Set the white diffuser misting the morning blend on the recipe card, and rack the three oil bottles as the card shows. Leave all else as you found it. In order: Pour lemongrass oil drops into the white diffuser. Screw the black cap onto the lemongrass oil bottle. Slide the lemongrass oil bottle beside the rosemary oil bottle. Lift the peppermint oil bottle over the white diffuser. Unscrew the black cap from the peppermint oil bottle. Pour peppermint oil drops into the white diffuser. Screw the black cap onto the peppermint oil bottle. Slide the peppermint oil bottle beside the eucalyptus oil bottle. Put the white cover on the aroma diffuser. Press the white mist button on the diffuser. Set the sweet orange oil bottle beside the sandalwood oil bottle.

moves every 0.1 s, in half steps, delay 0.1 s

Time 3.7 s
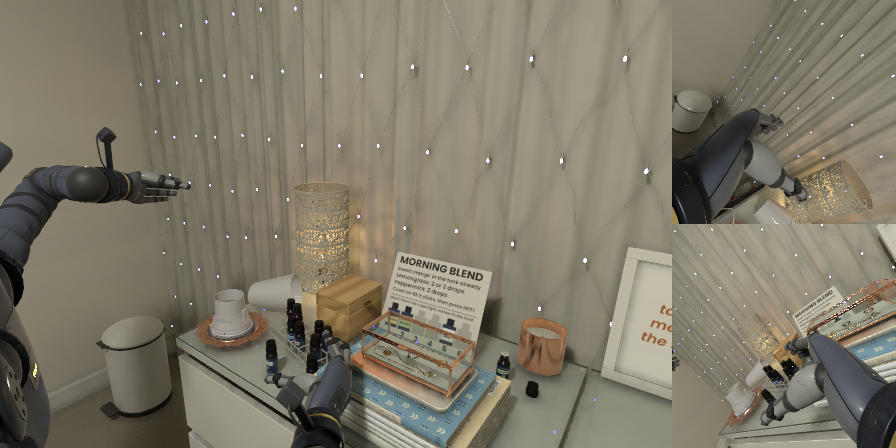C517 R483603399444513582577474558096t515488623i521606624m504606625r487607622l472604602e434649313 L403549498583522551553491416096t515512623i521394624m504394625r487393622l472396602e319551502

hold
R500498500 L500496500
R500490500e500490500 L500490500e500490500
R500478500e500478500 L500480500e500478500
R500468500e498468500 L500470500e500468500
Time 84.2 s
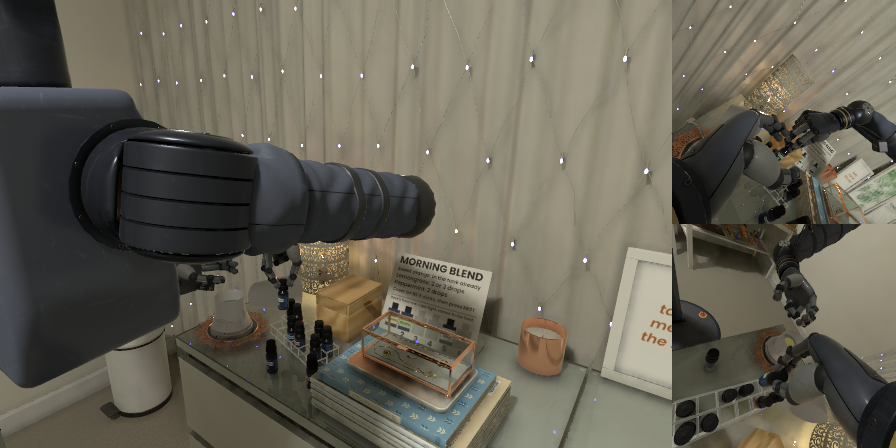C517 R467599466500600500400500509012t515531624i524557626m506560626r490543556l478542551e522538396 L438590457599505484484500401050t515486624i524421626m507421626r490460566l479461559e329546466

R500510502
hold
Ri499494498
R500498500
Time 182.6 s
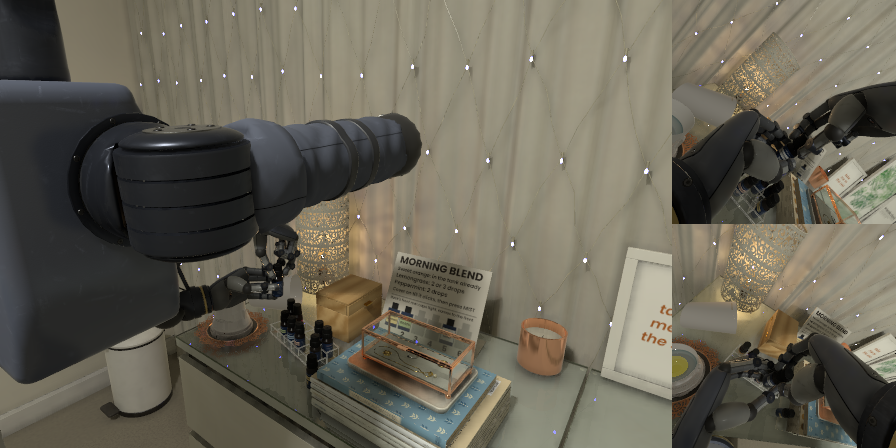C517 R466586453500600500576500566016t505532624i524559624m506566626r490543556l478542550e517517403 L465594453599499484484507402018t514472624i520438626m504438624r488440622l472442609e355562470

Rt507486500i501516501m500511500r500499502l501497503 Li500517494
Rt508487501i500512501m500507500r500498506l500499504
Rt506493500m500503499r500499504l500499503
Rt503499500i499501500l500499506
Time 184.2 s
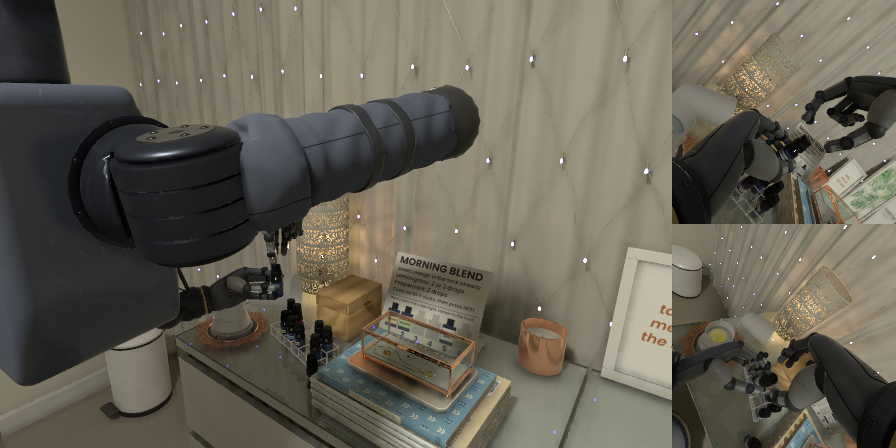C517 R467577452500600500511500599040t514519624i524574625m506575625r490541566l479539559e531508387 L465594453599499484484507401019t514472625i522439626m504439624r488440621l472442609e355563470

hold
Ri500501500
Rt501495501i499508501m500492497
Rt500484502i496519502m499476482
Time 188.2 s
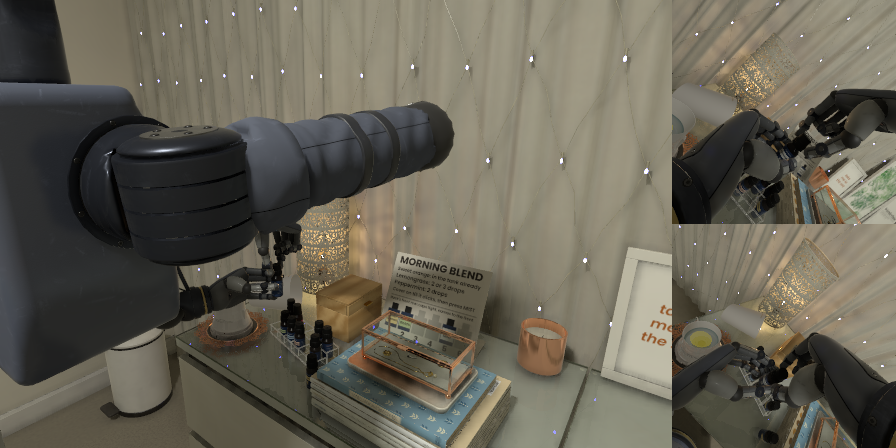C517 R466583452503600502537497593014t515526625i515566626m506544575r490540566l478539560e526513394 L465594453599499484484507401018t516472625i521438626m504439624r488441621l472442609e355563470

Rt500505500
Rt500505500
Rt500505500
Rt500505500
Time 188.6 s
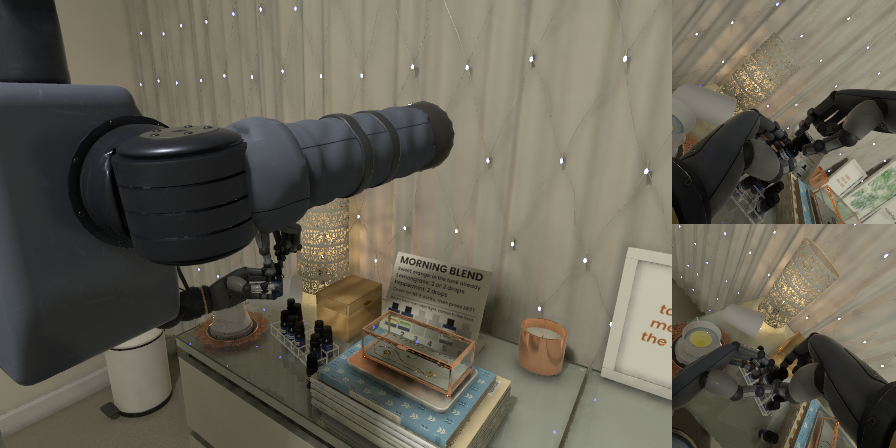C517 R466584452503600502537497593008t515532625i515566625m506544575r490540566l478539560e526513394 L465594453599499484485507401018t516472625i521438626m504439624r488441621l472442609e355563470

Rt500505498i501495499m500500499l501500499
Rt501510496i502488497m500500497r500500498l501500497
Rt502516494i503482495r500500497
Rm500500497
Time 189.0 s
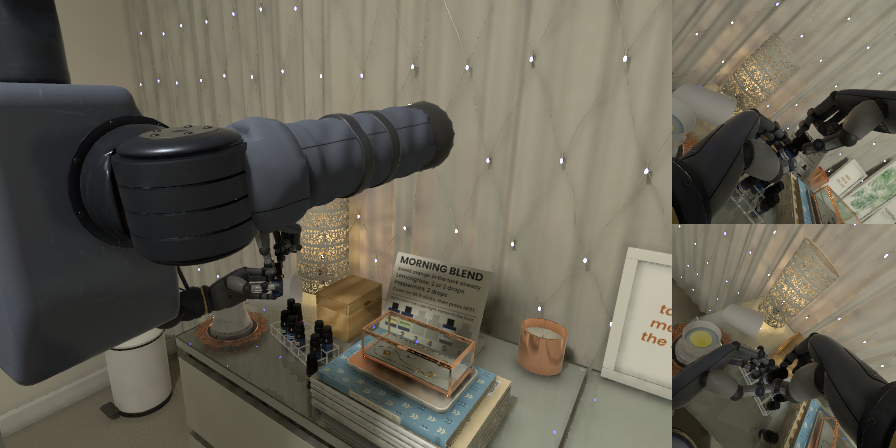C517 R466584452503600502537497593005t515534624i516565625m506544573r490540565l479539558e526513394 L465594453599499484485507401018t516472625i521438626m504439624r488441621l472442609e355563470

Rm500500497r500500497l501500497
Rm500500497r500500497 Lt500475492i499515495m500505498r500503499
Rm500500497 Lt500489497i500507498m500502499r500501500
Rm500500497r500500497l500500498 Lt500501500i500499500m500499500r500499500
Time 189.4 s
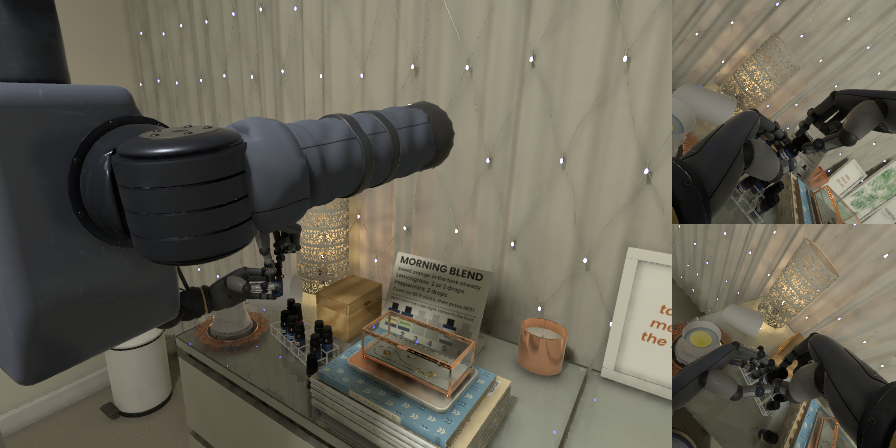C517 R466584452503600502538497593005t515534624i516564625m506544569r490540561l479539555e526513394 L465594453599498484485507401019t516472625i521438626m504439624r487441621l472442609e355562470

Lt500502500i500498500m500498500r500498500l500498500
Rt502516494m500500497r500501497l500500498 Lt500502500i500497500m500497500r500497500l500496500
Lt500503500i500496500m500496500r500496500l500495500
Rm500500497l500501498 Lt500508499i500490499m500490500r500489500l500486500
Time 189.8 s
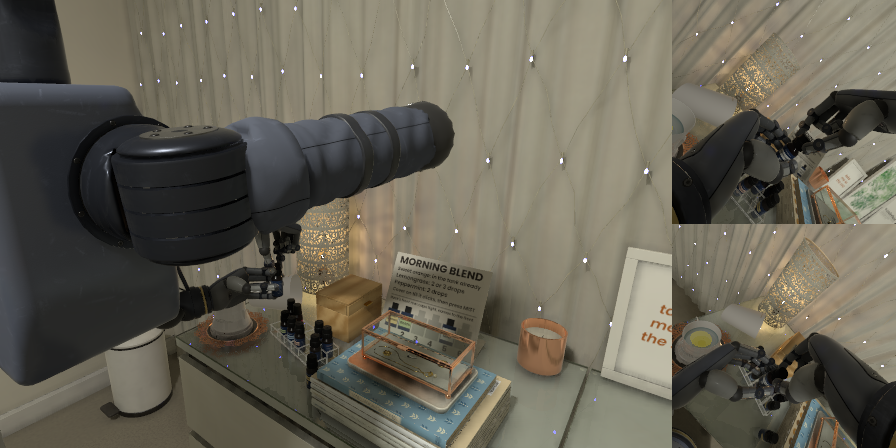C517 R466584452503600502537497593005t515534624i516564625m506544566r490540558l479540553e526513394 L465594453599499484485507401024t516475625i521435626m504436624r487438621l472440609e355562470

Lt500512499i500485499m500485501r500483500l498481500
Rm500501498r499501499 Lt500509500i500488499l499483500
Lr500491500l501490499
Rt502516495r500501499l500501499 Lt499501500i500499500
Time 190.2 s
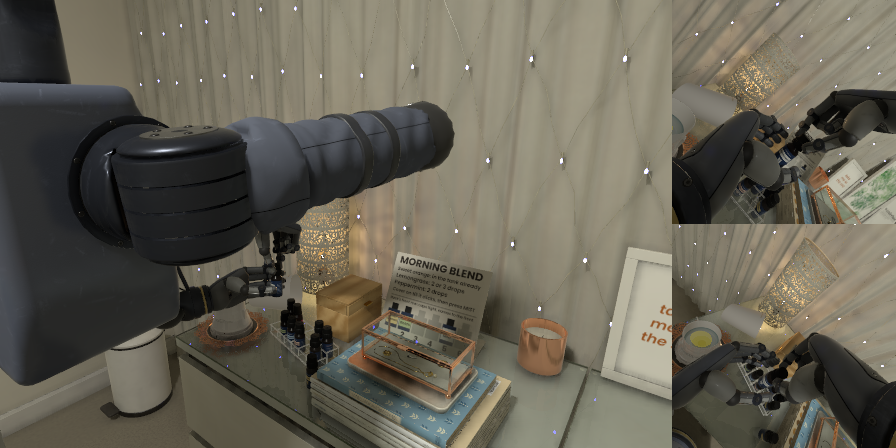C517 R466584452503600502537497593005t516534624i516564625m506544563r490541557l479540551e526513394 L465594453599499484485507401048t516485624i521422625m504423625r487423621l471422610e355562470

hold
hold
Rr499501499 L487500502
L471500505
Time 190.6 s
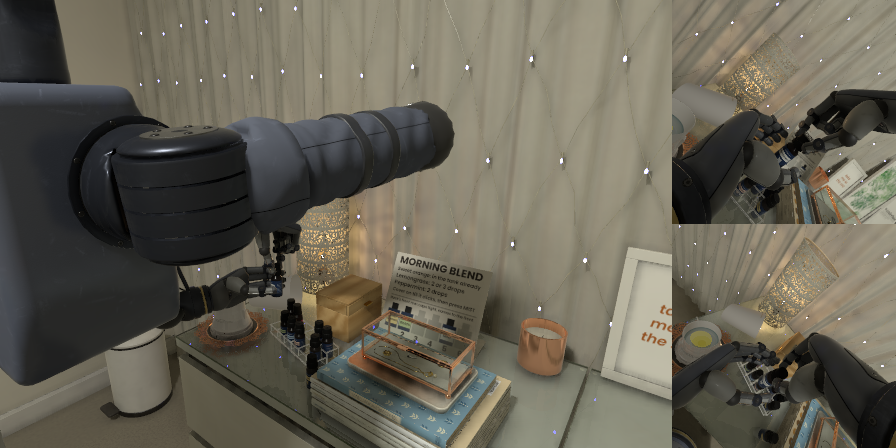C517 R466584452503600502537497593005t516534624i516564625m506545563r490542556l478541551e526513394 L465594453599498484484507401050t515486624i521421625m504421625r487420621l472418609e355562470

L452498508
L440492507t500501500i500499500m500498500r500499500l500499500
R504504499500498500500 L451492513502500502500t500502500i500498500m500497500r500498500l500498500
R513510496500496502500 L474496520501500506500t500501500m500499500r500499500l500499500
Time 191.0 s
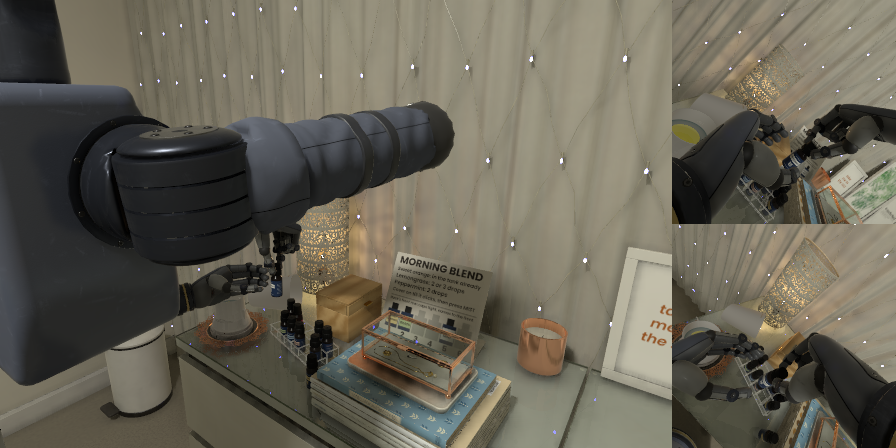C517 R466584452503600502537497593005t516534624i516564625m506545563r489543556l478541551e526513394 L456593454599499485485507401050t515486624i521421625m504421625r487420621l472418609e346559469

R526522492497490504500 L484498534500502512500t500507500i500492500m500493500r500493500l500493500
R538532491495484503500 L481500547501502516500t500502500i500498500m500499500r500498500l500496500e470452509
R547542488495482505500 L472500566504500523500t500509500i500492500m500491500r500491500l501495500
R549548487497480506500 L465500579505500529500i500496500m500497500r500499500l501500500
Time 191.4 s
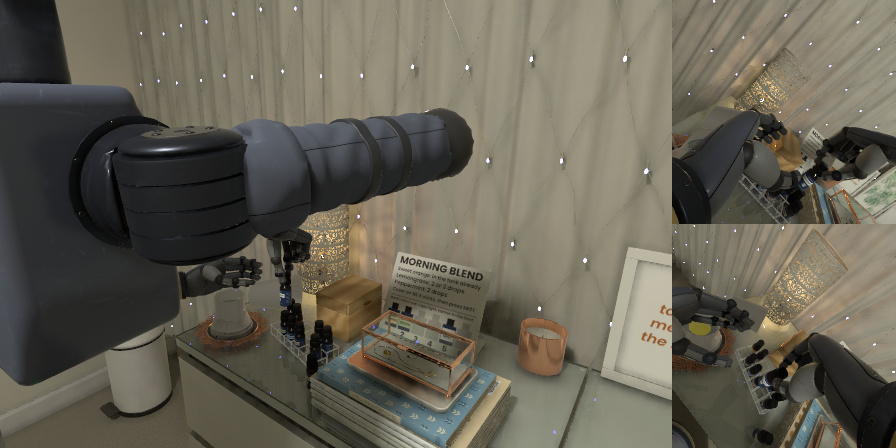C517 R472589450501600500529500596005t516534624i516564625m506545563r489543556l478541551e531515389 L450593463598509484483506402060t515491624i521415626m504416625r487415621l472412609e339551470

R543548487497482506500 L462502585502500533500t500509500i500491500m500491500r500491500l500495499
R532540490497486504500e522512469 L462508587502500533500t500508500i500492500m501498500r500496500l499494498
R521530494498492502500e511506484 L464518587504500531500t500508500i500492500m501491500r500490500l499491497
R511520498500496502500 L464526585504500531500t500512499i500491500m500485500r500485500l500490495
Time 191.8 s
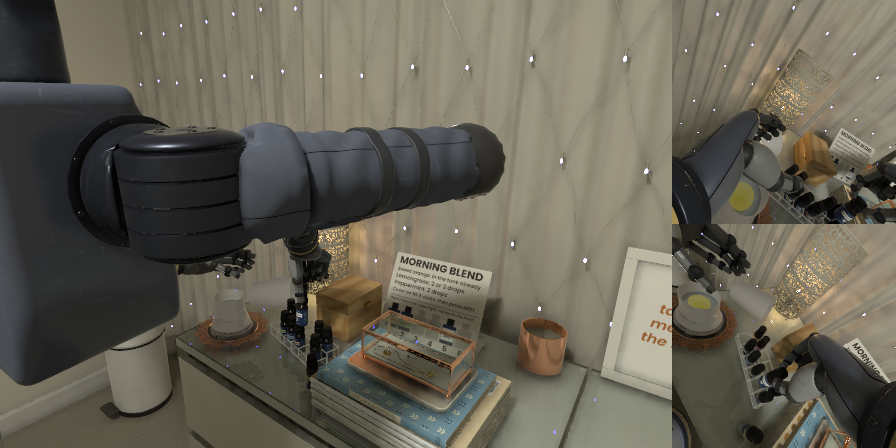C517 R481599447498600497517504598005t516534624i516564625m506545563r489543556l478541551e538520379 L441595482593533484482504402079t515501624i521405626m504408625r487408622l472406607e329538469

R504512501 L467534581503500531500i500493500m500486500r500487500l500492496
L471540580503500531500i500493499l500493496
L476544575503500529500
L481546570503500527500
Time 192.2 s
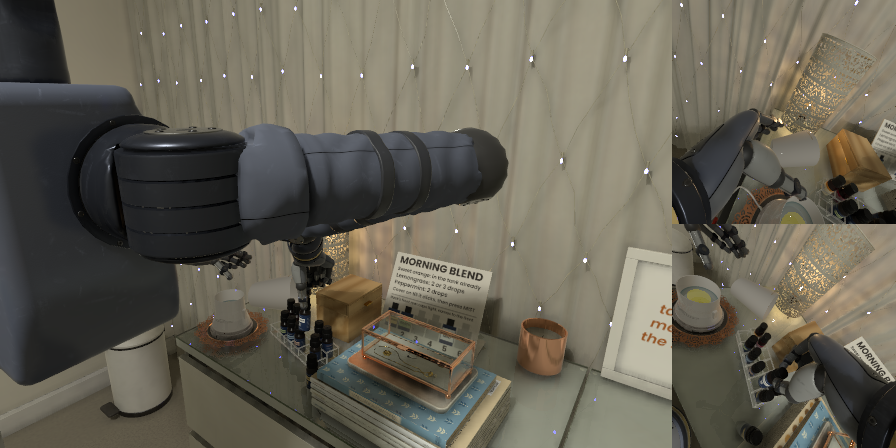C517 R481601447497600497516504599005t516534624i516564625m506545563r489543556l478541551e538521378 L434604500583554485480502402096t515511623i521396625m504394625r487394622l472398604e327533468

L488542557502500523500
L496536542503500517500
L501528527502498511500
L506520513501498506500
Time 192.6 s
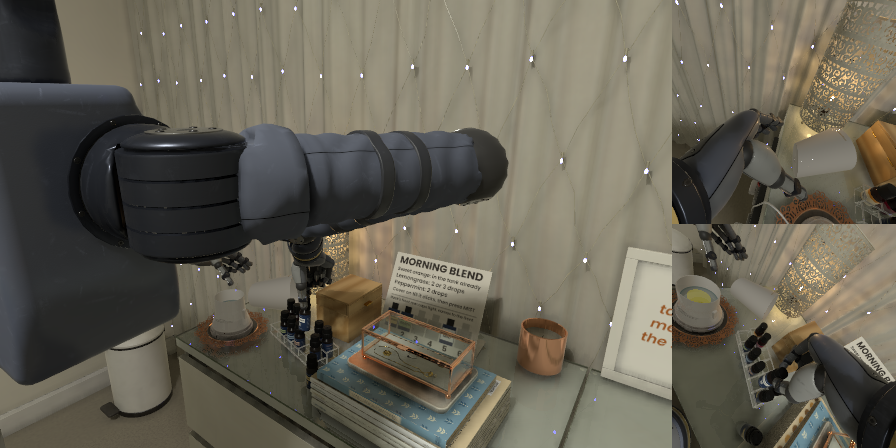C517 R481601447497600497516504599005t516534624i516564625m506545563r489543556l478541551e538521378 L432613511574565485480501402096t515512623i521394624m504394625r487394622l473399604e333533472

L506512503
hold
hold
hold
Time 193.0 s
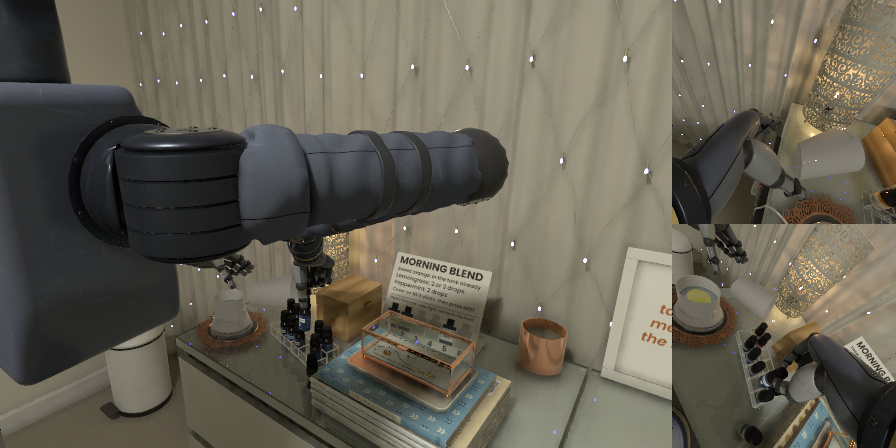C517 R481601447497600497516504599005t516534624i516564625m506545563r489543556l478541551e538521378 L432615512573567486481501402096t515512623i521394624m504394625r487394622l473399604e336534473

hold
hold
hold
hold
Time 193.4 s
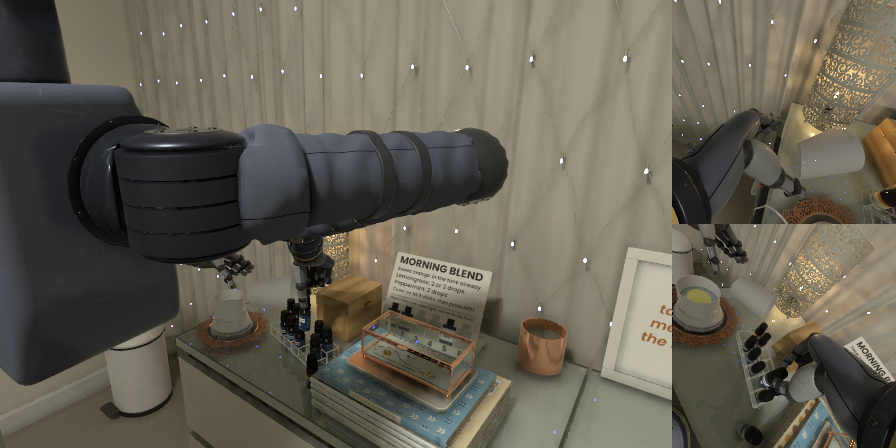C517 R481601447497600497516504599005t516534624i516564625m506545563r489543556l478541551e538521378 L433615512573567486481501402096t515512623i521394624m504394625r487394622l473399604e336534473

Rt503516495
hold
hold
hold
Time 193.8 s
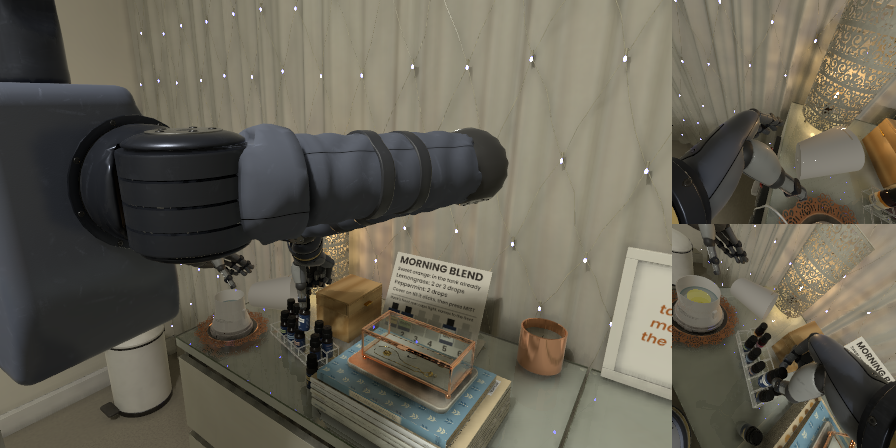C517 R481601447497600497516504599005t517534624i516564625m506545563r489543556l478541551e538521378 L433615512573567486481501402096t515512623i521394624m504394625r487394622l473399604e336534473

hold
L500500500
hold
hold
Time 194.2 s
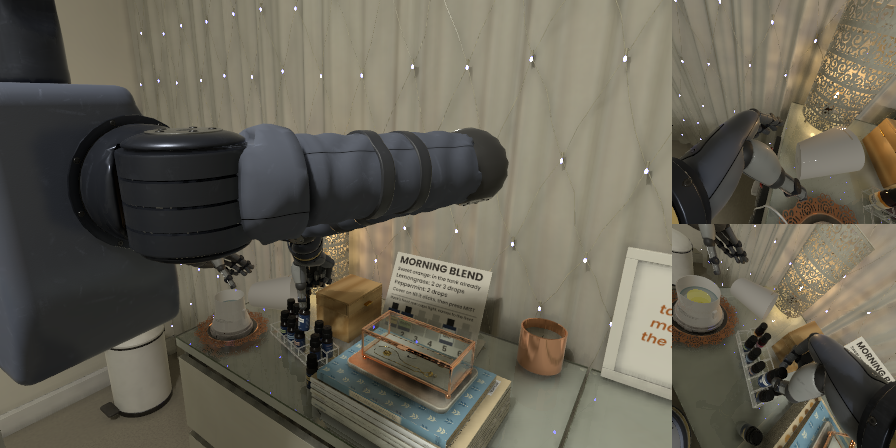C517 R481601447497600497516504599005t518534624i516564625m506545563r489543556l478541551e538521378 L433615512573567486481501402096t515512623i521394624m504394625r487394622l473399604e336534473

hold
hold
Rt500515494i502484494
hold
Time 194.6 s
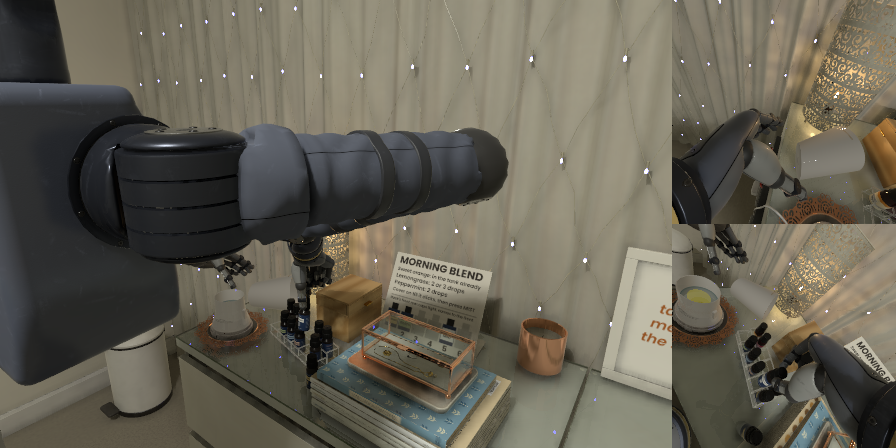C517 R481601447497600497516504599005t518534624i516564625m506545563r489543556l478541551e538521378 L433615512573567486481501402096t515512623i521394624m504394625r487394622l473399604e336534473

hold
hold
hold
hold
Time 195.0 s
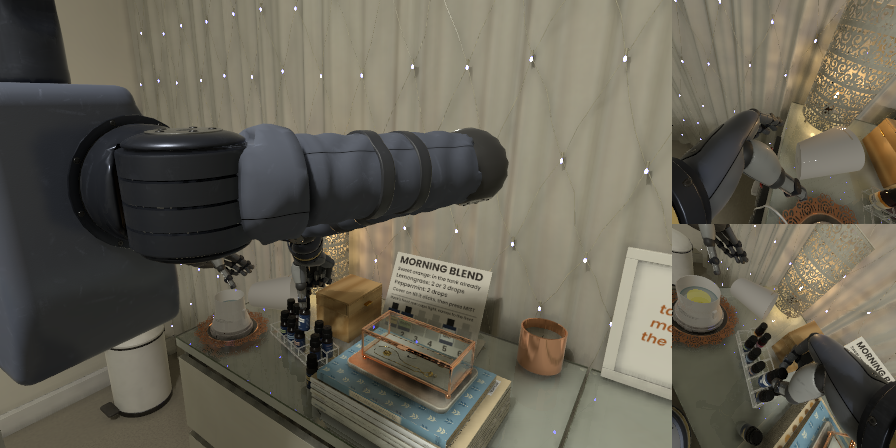C517 R481601447497600497516504599006t517533624i516563625m506545563r489543556l478541551e538521378 L433615512573567486481501402096t515512623i521394624m504394625r487394622l473399604e336534473

hold
hold
hold
hold
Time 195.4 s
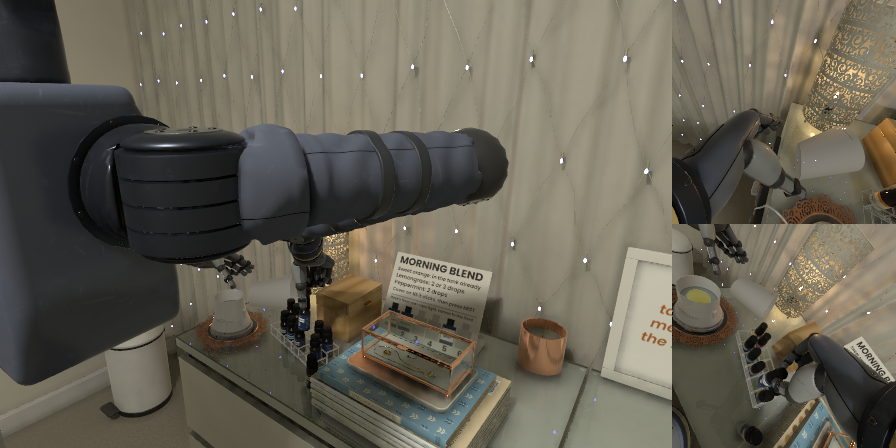C517 R481601447497600497516504599006t517533624i516563625m506545563r489543556l478541551e538521378 L433615512573567486481501402096t515512623i521394624m504394625r487394622l473399604e336534473

hold
hold
hold
hold
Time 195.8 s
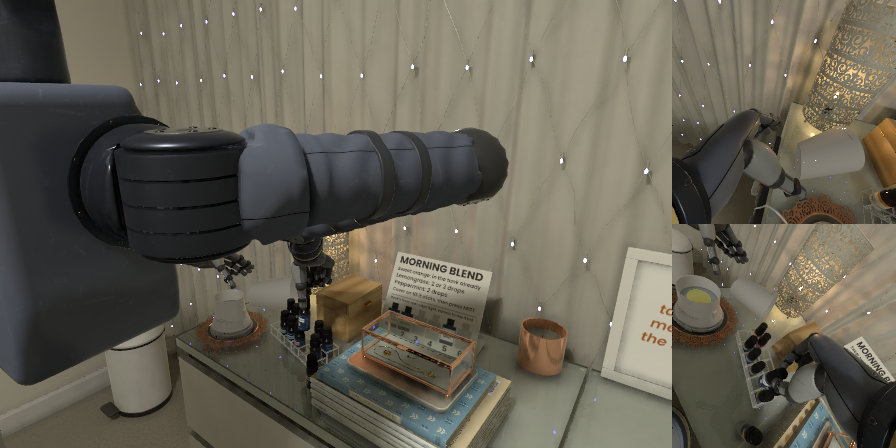C517 R481601447497600497516504599006t517533624i516563625m506545563r489543556l478541551e538521378 L433615512573567486481501402096t515512623i521394624m504394625r487394622l473399604e336534473

hold
R500504498505502495500
R499508496512504492500
R497520493514504490500
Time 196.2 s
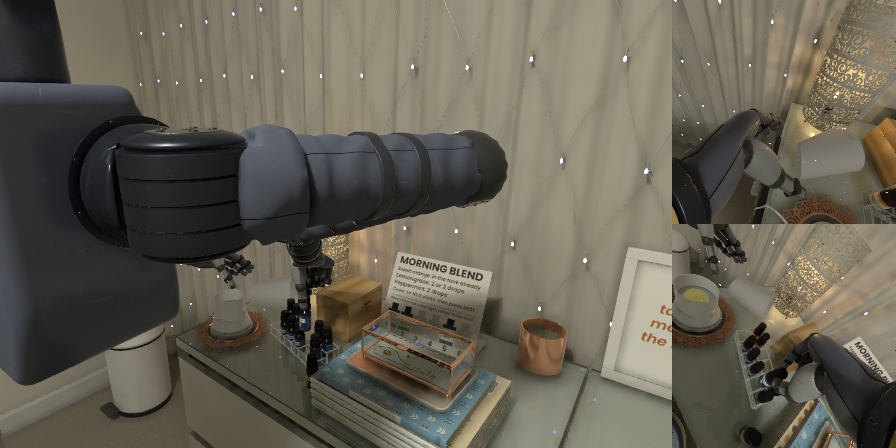C517 R482602447499600500517501599006t517533624i516563625m506545563r489543556l478541551e538522378 L433615512573567486481501402096t515512623i521394624m504394625r487394622l473399604e336534473

R499528494514504490500
R499530496509502494500
R500526500
R500514500502500500500
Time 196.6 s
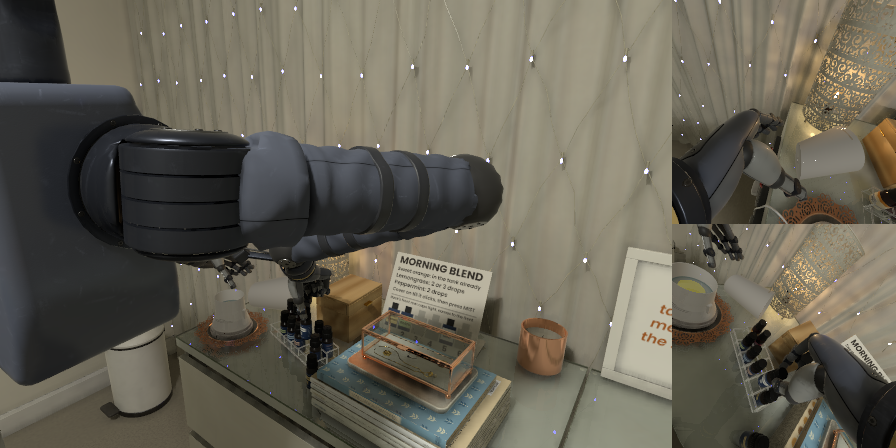C517 R481607447505600508519492598006t517533624i516563625m506545563r489543556l478541551e538529378 L433615512573567486481501402096t515512623i521394624m504394625r487394622l473399604e336534473

R500504500
hold
hold
hold
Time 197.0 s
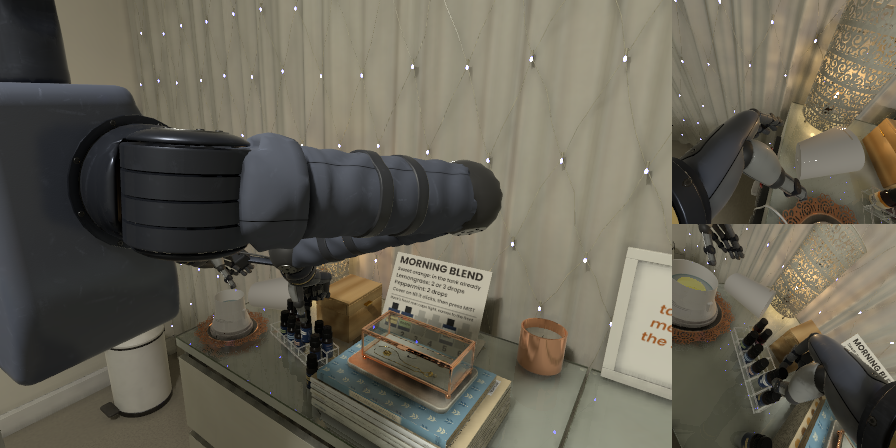C517 R481609447505600508519491598006t517533624i516563625m506545563r489543556l478541551e538531378 L433615512573567486481501402096t515512623i521394624m504394625r487394622l473399604e336534473

Rt500516495i502485495
hold
hold
hold
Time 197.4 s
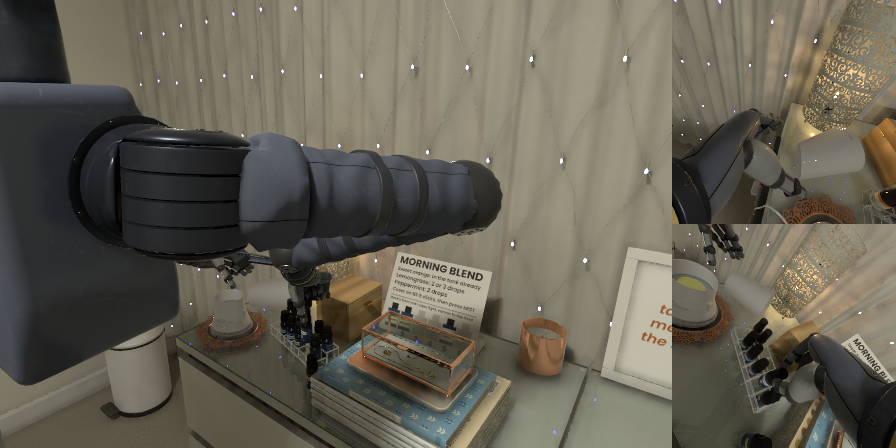C517 R481609447505600508519491598006t516533624i516563625m506545563r489543556l478541551e538531378 L433615512573567486481501402096t515512623i521394624m504394625r487394622l473399604e336534473

hold
R500502500e495496507
R500506500498500498500
R498510500
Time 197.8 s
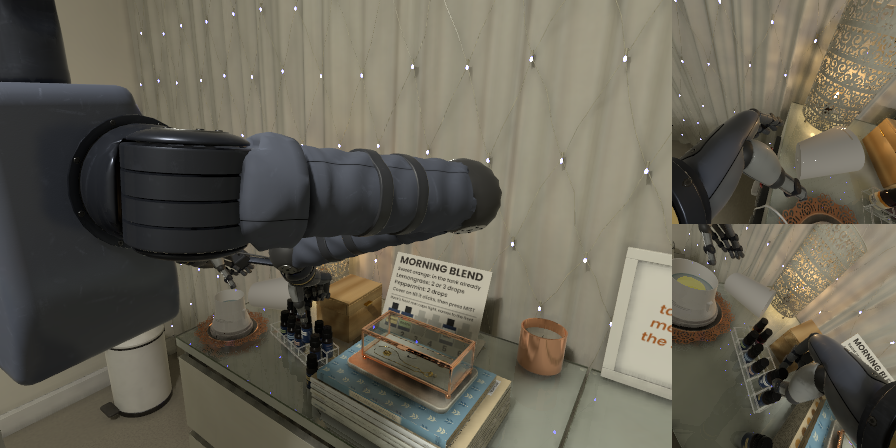C517 R481609447505600508519491598006t516533624i516563625m506545563r489543556l478541551e537530378 L433615512573567486481501402096t515512623i521394624m504394625r487394622l473399604e336534473

R498510500500500498500
R500510500
R500512500
R498512500
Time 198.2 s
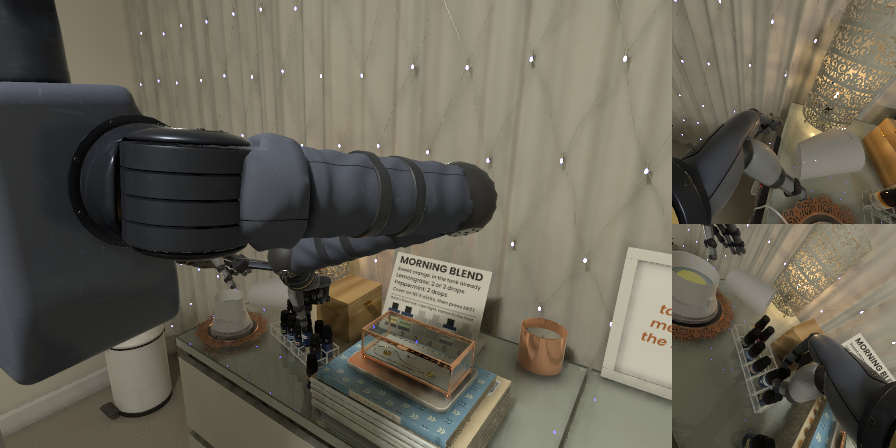C517 R481611447506599508519491598006t516533624i516563625m506545563r489543556l478541551e537531379 L433615512573567486481501402096t515512623i521394624m504394625r487394622l473399604e336534473

R500510500
R500510500
R500510498
R500512498
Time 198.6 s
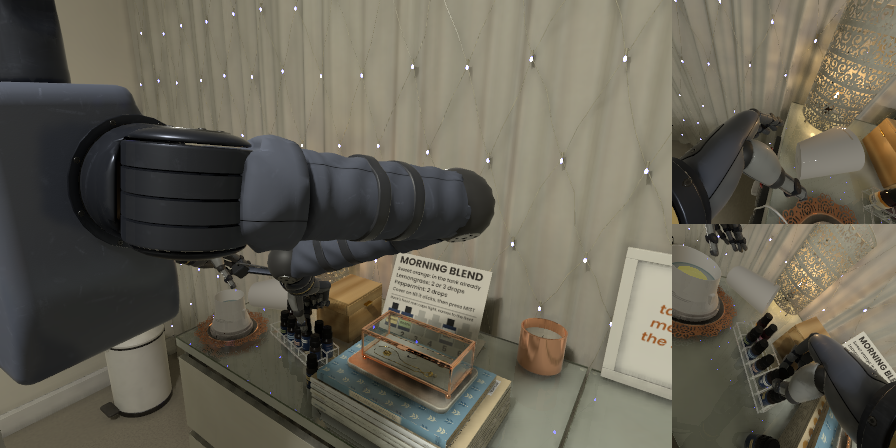C517 R481614447506599508519491598006t516533624i516563625m506545563r489543556l478541551e536533379 L433615512573567486481501402096t515512623i521394624m504394625r487394622l473399604e336534473

R500512500
R500510500
R500510500
R500510500
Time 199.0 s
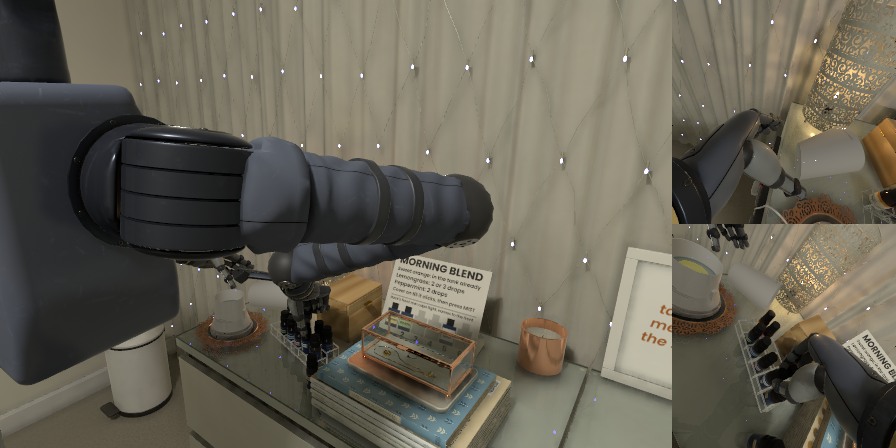C517 R481616447506600508519491598006t516533624i516563625m506545563r489543556l478541551e536535379 L433615512573567486481501402096t515512623i521394624m504394625r487394622l473399604e336534473

R500510500
R500512498
R500512498e497500506
R500510500e497500508 Le506494503
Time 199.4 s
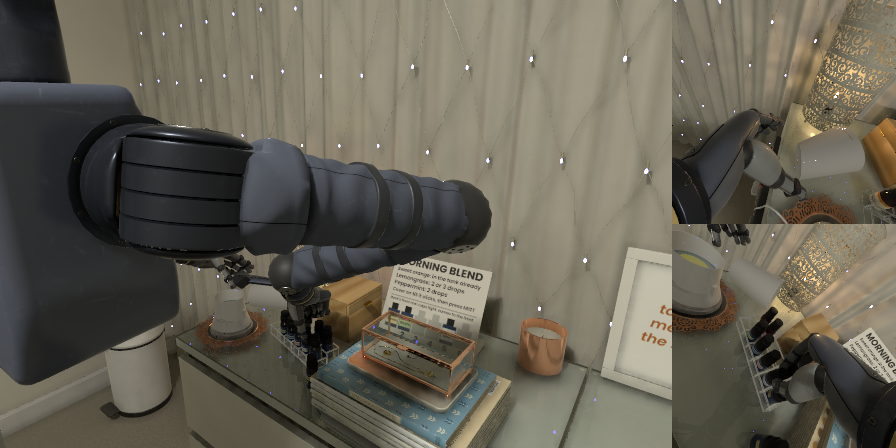C517 R481619447506600508519491598006t516533624i516563625m506545563r489543556l478541551e535537379 L433615512573567486481501402096t515512623i521394624m504394625r487394622l473399604e336534473

Re498504502
R498506500
hold
R500506498
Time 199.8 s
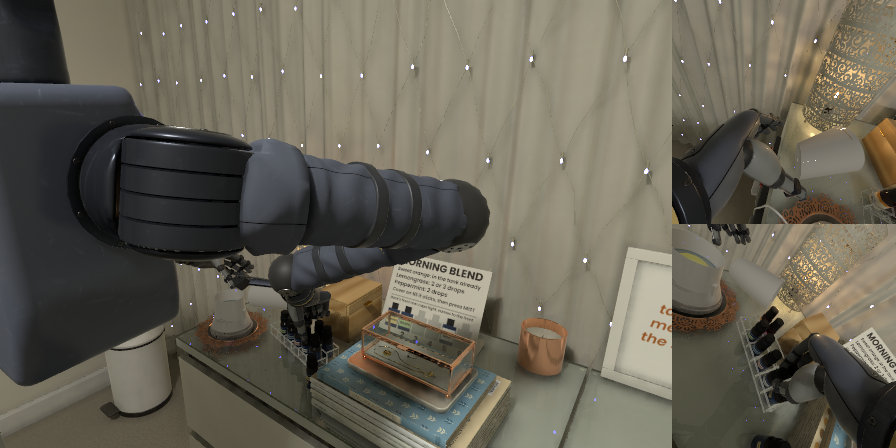C517 R481620447506599508519491598006t516533624i516564625m506545563r489543556l478541551e535537380 L433615512573567486481501402096t515512623i521394624m504394625r487394622l473399604e336533474

R500500500
hold
hold
hold
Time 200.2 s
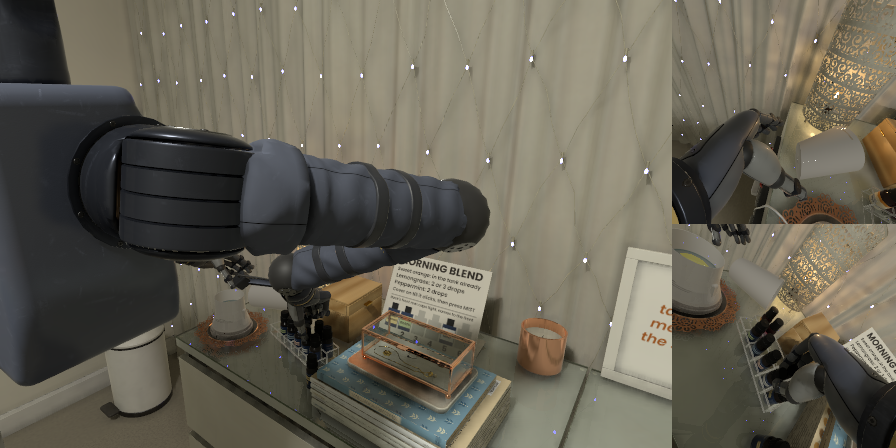C517 R481619447506599508519491598006t516533624i516563625m506545563r489543556l478541551e535537380 L433615512573567486481501402096t515512623i521394624m504394625r487394622l473399604e336533474

hold
hold
hold
hold
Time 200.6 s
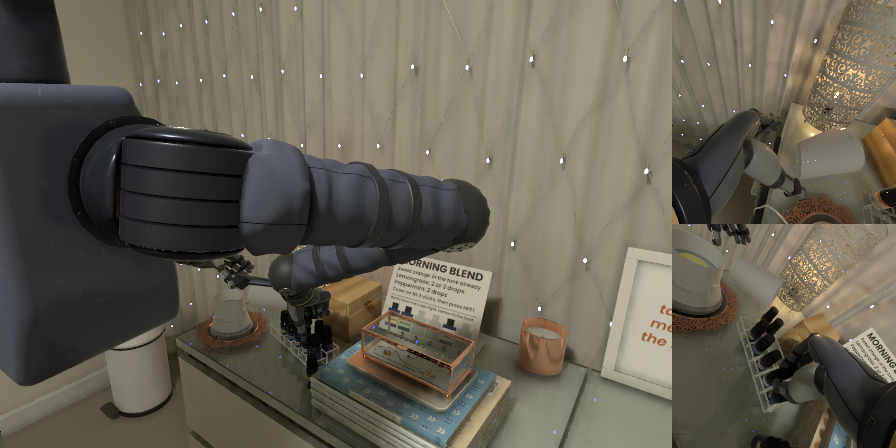C517 R481619447506599508519491598006t516533624i516563625m506545563r489543556l478541551e535537380 L433615512573567486481501402096t515512623i521394624m504394625r487394622l473399604e336533474

hold
hold
hold
hold
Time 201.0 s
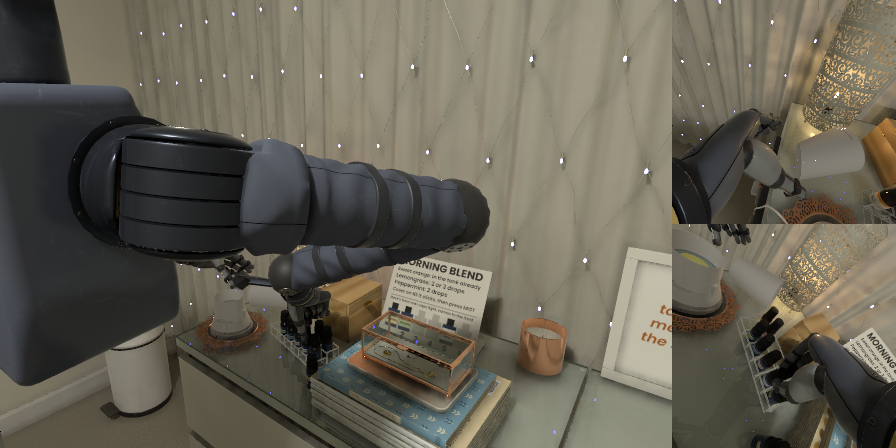C517 R481619447506599508519491598006t516533624i516563625m506545563r489543556l478541551e535537380 L433615512573567486481501402096t515512623i521394624m504394625r487394622l473399604e336533474

hold
Li501500500r500513501l499500500
Lt501501500i502500500m501500500r500540494l502525505
Lm502500500r502562468l506554492
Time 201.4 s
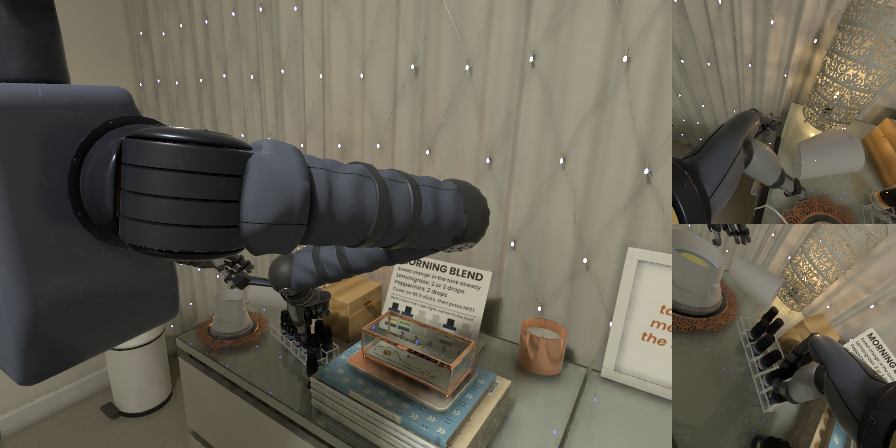C517 R481619447506600508519491598006t516533624i516563625m506545563r489543556l478541551e535537380 L433615512573567486481501402096t515512623i522394624m504394625r487401623l473400605e336533474

Li502500500r503551450l506559465
Lr502525453l503534452
Ll501509467
Ll500499486
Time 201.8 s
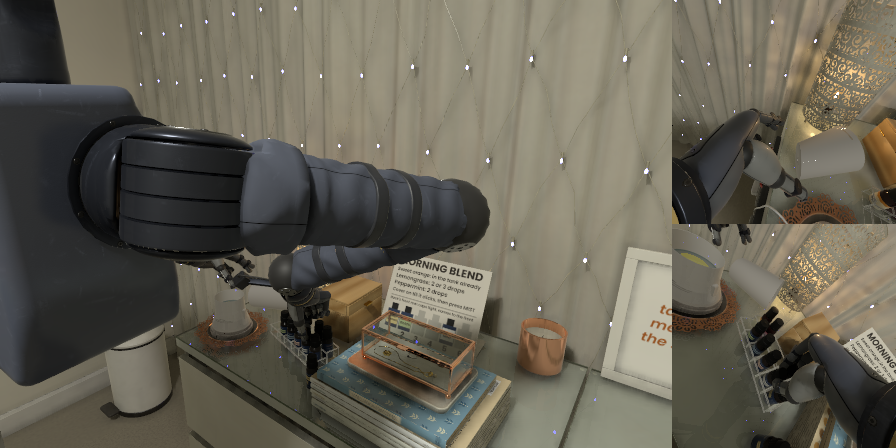C517 R481619447506599508519491598006t516533624i516563625m506545563r489543556l478541551e535537380 L433615512573567486481501402096t516512623i524394624m506394625r490461571l478462568e336533474

Rt501515495i502486496 Lr500499497l501500498
R500502498t501507498i501494498 L504504499l501500498
Rt500499500i500501500 L513510496l501500498
R500496500t500498500i500501500 L521518494
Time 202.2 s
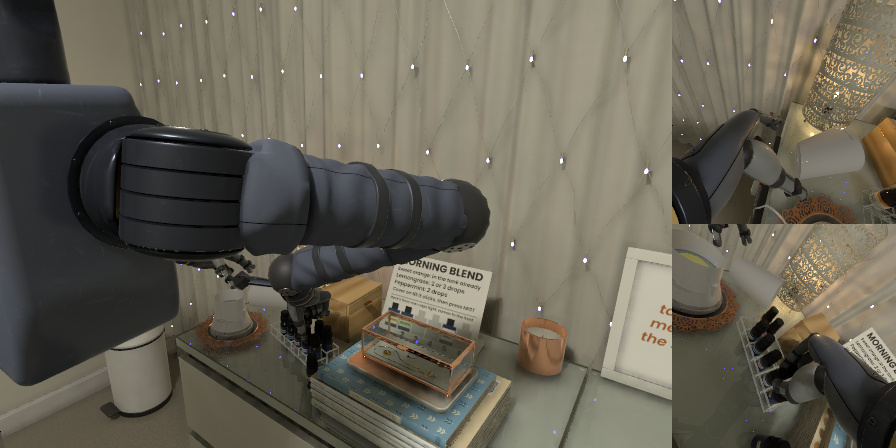C517 R481619447506599508519491598006t516533624i516565625m506545563r489543556l478541551e535537380 L433616512573567486481501402096t515512623i524394624m506394625r490460566l479461561e337533474

R500490500t500497500i500501500 L530526493
R500478500i500501500 L538530493
R500468500 L541534489
R498470500500502500500t500497500i500499500m500499505r500498503l500499501 L536530490
